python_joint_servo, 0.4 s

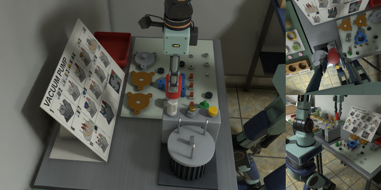R joints -12 13 -10 101 2 66 12, 477 29 278, 0 0 -100, -19 -98 0, 44. Torso joints 352. Base. Camera 602 641 873, -4 -68 -73, -100 9 -2
arm.servo_j([-0.207, 0.233, -0.167, 1.759, 0.041, 1.156, 0.216])
arm.gripper.move(0.044)
torso.move(0.352)
base.move(0.000, 0.000, 0.000)

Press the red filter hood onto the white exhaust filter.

arm.servo_j([-0.212, 0.249, -0.161, 1.782, 0.048, 1.114, 0.223])
arm.gripper.move(0.034)
